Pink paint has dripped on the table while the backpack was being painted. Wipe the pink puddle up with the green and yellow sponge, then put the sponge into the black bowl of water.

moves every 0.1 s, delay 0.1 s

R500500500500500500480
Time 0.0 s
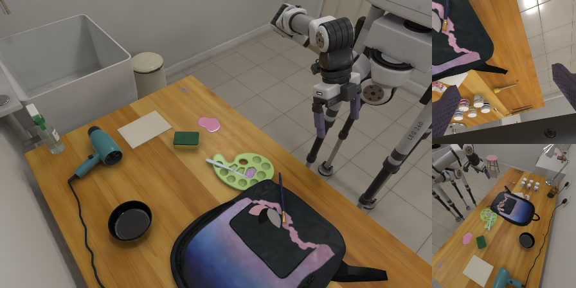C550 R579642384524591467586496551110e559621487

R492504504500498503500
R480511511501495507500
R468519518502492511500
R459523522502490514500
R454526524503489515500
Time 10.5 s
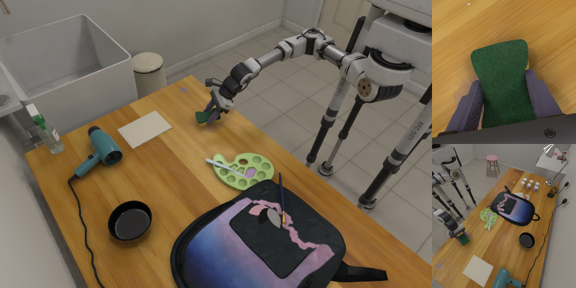C550 R490714466445582484472500596049e598662525

R500502490
R501502481
R503502475
R505502475
R509502478
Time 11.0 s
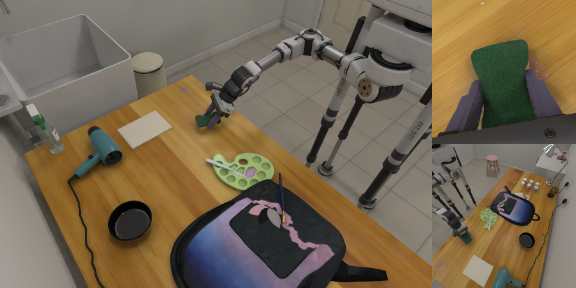C550 R491714459445582484472500596049e595662524

R512502482
R513502493
R510502505e512505505
R505502516
R500502521
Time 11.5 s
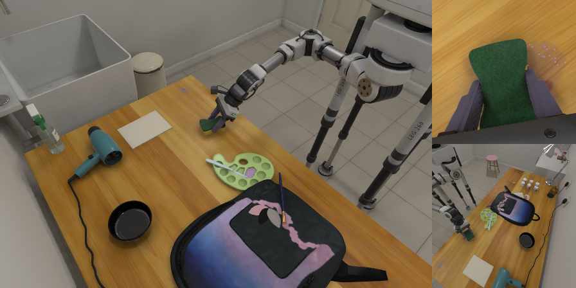C550 R496714456444581484472500596049e596662524

R495502524
R492502524
R490501522
R488501520
R485502513
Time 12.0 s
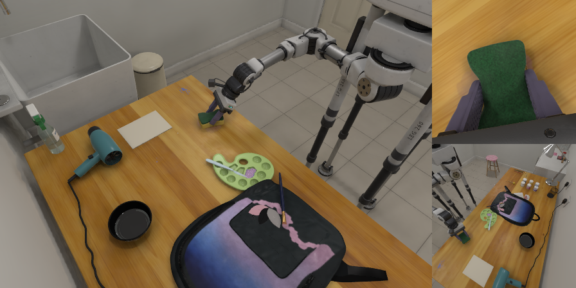C550 R493714466445582483471501596049e600662526

R485502505
R489502493
R495501484
R501502478
R504500477
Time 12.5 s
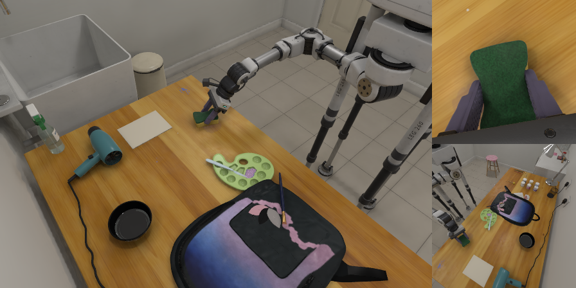C550 R488714466445582484472500596049e596661524

R502491480
R495480481e487492495
R483474478500499500500e475490488
R472475474
R464480470500498500500
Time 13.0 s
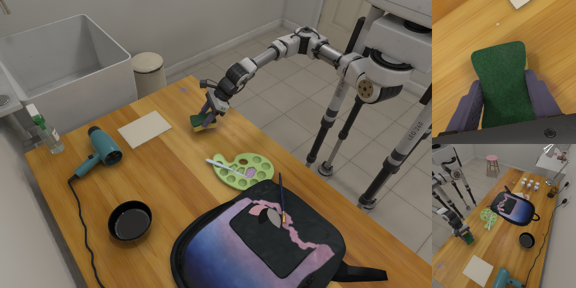C550 R484707454445582484471500596048e589658521

R461485469
R462487470500498500500
R464489472
R468490477500499501500
R474492481499499501500
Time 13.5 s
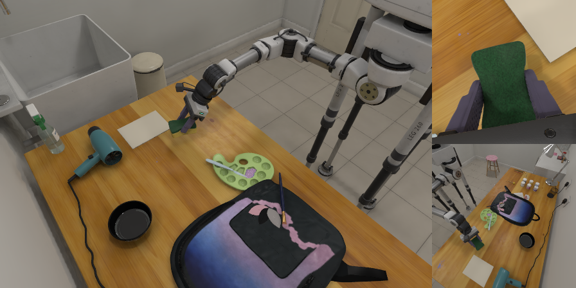C550 R465700440446582482469500595048e569653507

R485495489
hold
hold
hold
R500500500
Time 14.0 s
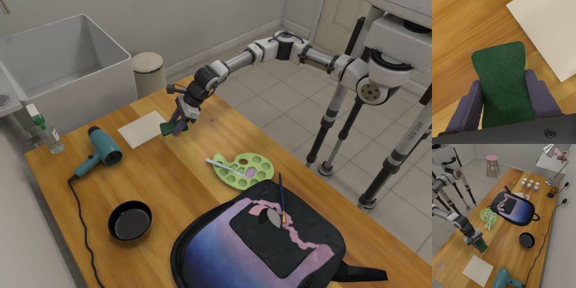C550 R460698436446582481468500595048e564652501

R498499493
R495498481500499501500
R492497466
R489497456500498501500e479501473
R487496450499498502500
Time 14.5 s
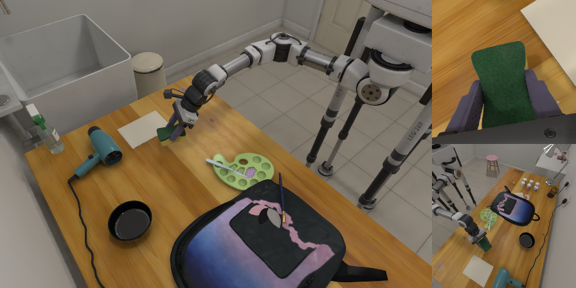C550 R458697427445581481467500594048e560651497

R487496448499498502500
R487495448499498502500
R487495448499498502500
R487495448499498502500
R487495447499498502500
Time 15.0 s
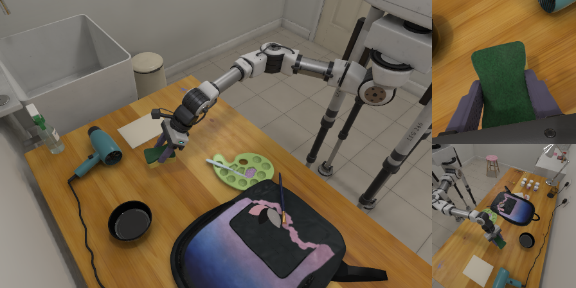C550 R451695404444580478464500593048e549651479

R487495448499498502500
R487496448499498502500
R487497448499498502500
R487498447499498502500
R487499449499499502500
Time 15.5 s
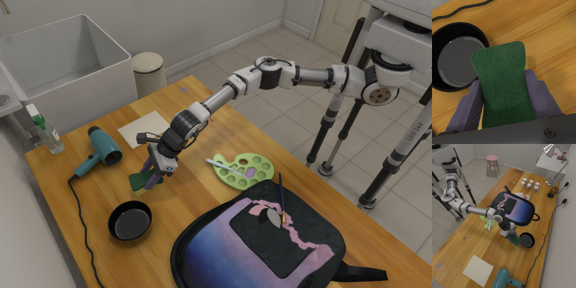C550 R444693375442578474460501592048e542650455

R488500451499499502500
R489500456499499502500
R491500462500498502500
R493500474
R496500488
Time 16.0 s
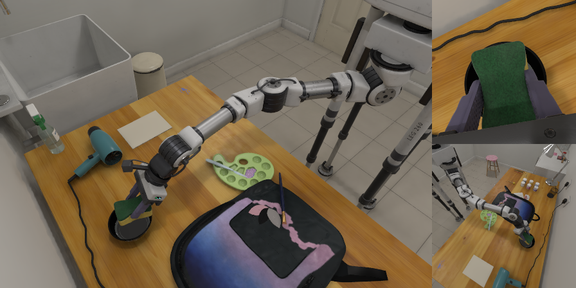C550 R438694352441576472457500590048e542651428

R498500498
hold
hold
R495511501
R490521502
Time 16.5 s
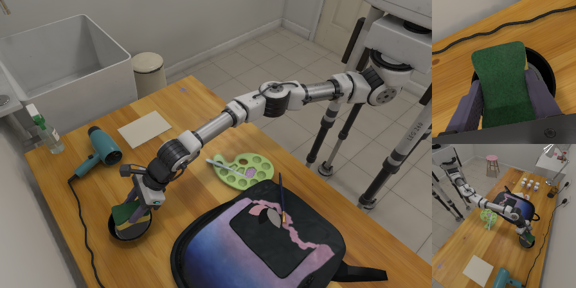C550 R437694351441576472457500590048e543651423

R492529500499500500500
R497528500
R499525501
R499521501
R500513500
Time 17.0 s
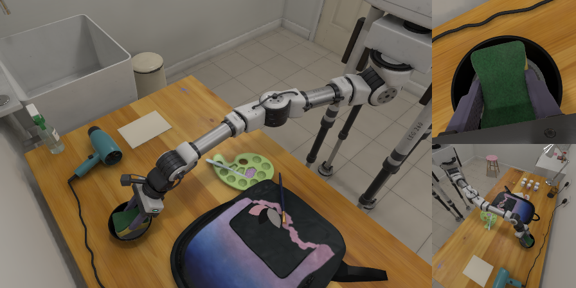C550 R435706351441575472457500590048e544657419

hold
hold
R500501500500500500520
hold
hold
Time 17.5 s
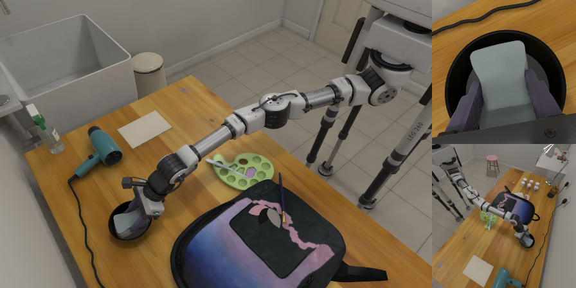C550 R435709351441575472457500590050e544658418

hold
R500497500
R502487501
R504475502
R509463505
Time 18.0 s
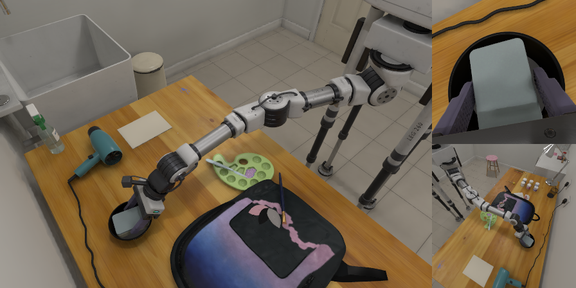C550 R435706351441575472457500590068e544658419

R514458507
R519459510
R523463511e496483536
R522469510501500500500
R518475508
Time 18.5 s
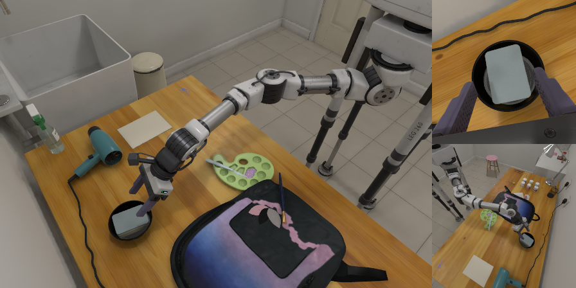C550 R442688355440575472458500591068e541648435

R511486504
R504495502
hold
hold
hold
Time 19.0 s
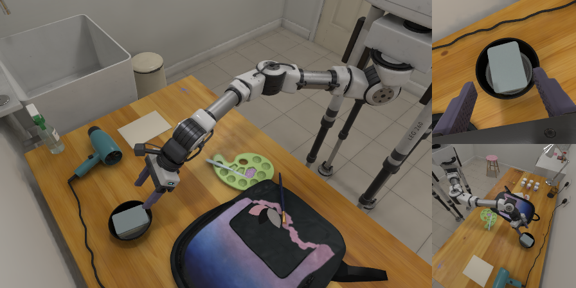C550 R447681357440575472458500591068e541644441

hold
hold
hold
hold
hold
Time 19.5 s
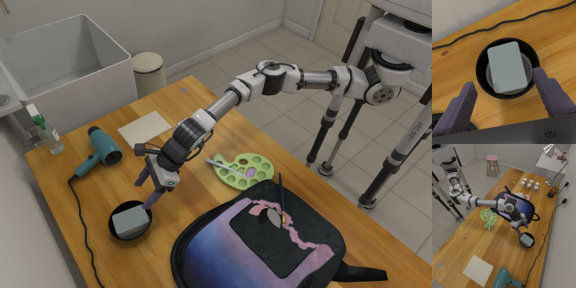C550 R447681357440575472458500591068e541644441

hold
hold
hold
hold
hold
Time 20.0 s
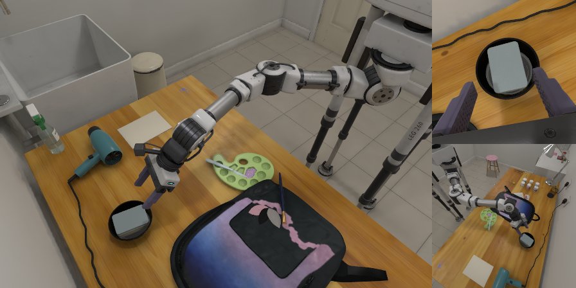C550 R447681357440575472458500591068e541644441

hold
hold
hold
hold
hold
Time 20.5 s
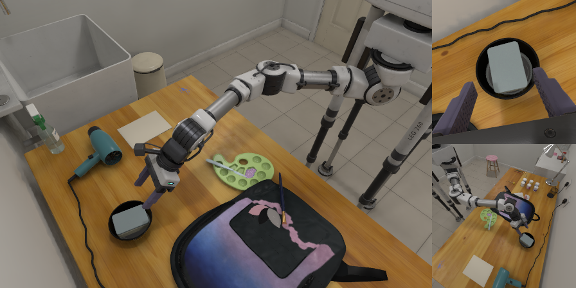C550 R447681357440575472458500591068e541644441

done
